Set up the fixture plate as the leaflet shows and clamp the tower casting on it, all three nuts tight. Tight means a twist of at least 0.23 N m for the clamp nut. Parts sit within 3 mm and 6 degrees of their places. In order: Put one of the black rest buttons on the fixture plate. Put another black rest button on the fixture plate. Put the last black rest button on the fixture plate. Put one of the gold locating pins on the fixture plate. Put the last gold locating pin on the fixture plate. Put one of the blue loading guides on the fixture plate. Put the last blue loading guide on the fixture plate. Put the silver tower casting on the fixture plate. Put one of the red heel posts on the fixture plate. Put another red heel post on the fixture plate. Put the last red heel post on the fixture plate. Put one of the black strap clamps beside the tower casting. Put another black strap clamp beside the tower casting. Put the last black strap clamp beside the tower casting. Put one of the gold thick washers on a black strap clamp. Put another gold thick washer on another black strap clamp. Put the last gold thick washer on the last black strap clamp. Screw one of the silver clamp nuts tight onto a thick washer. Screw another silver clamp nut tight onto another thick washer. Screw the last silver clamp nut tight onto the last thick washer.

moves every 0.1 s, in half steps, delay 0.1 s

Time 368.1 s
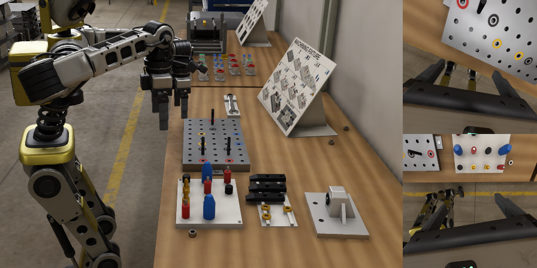C524 R478618529500600500525500403110e420579489 L486651631500600500525500403110e455603696

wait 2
R503502497
R509504492503502500500e499510496
R516508487506504498500e502520496
R520510484506504498500e502526493
R523514481507504499500e505528493
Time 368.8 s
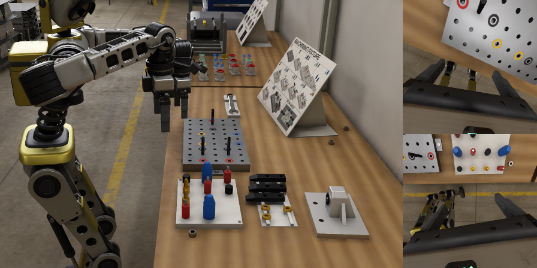C524 R479619528501600502523502403110e421581488 L486651631500600500525500403110e455603696

R529518479509504498500e512532496
R535522477509502498500e515536496
R538524477507502499500e522534498
R539526479506502501500e526532500
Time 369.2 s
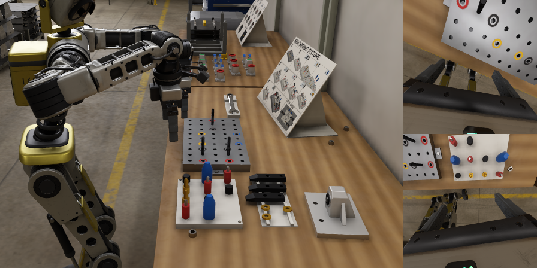C524 R485622523502600509521508403110e423588487 L486651631500600500525500403110e455603696

R542528482503500500500e528530500
R542528482e534526504
R545526482498498501500e533520506
R543522483497496500500e536514510
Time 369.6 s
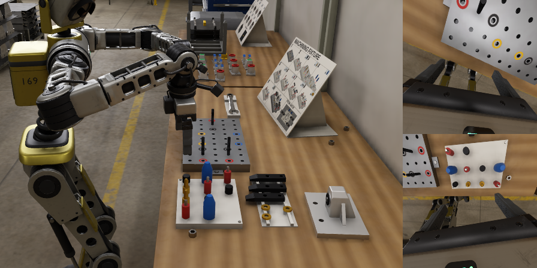C524 R494628519501599511521511403110e429595488 L486651631500600500525500403110e455603696

R542518485494496499500e533510509
R539514484492498499500e533506509
R533508484490498500500e533506512
R529506485490498500500
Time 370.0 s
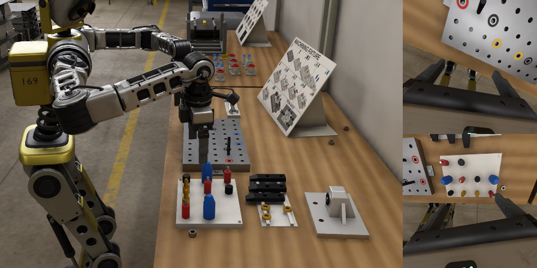C524 R503632516501600508523508403110e437597490 L486651631500600500525500403110e455603696

R524502486492498499500
R520498487493498501500
R512498490494498499500
R509500495
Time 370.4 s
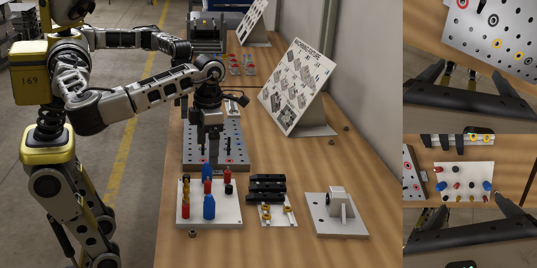C524 R508633512500600502524502403110e442599492 L486651631500600500525500403110e455603696

R503500497497500500500
hold
hold
R500516500500500500486 L493496513
